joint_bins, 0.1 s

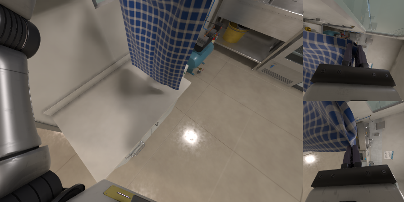R joints 119 15 -84 84 55 -80 -11, 628 -3 646, 92 5 -39, 39 -17 90, 3. L joints 115 33 -87 51 69 -53 -75, 784 348 646, 92 5 -38, 38 -17 91, 13. Torso joints 449. Base. Head 18 64. Camera 219 19 696, 42 14 -90, 31 -95 0

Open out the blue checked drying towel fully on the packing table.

127 129 129 133 128 126 132 0 128 133 127 137 125 126 133 18 128 128 128 128 128 128
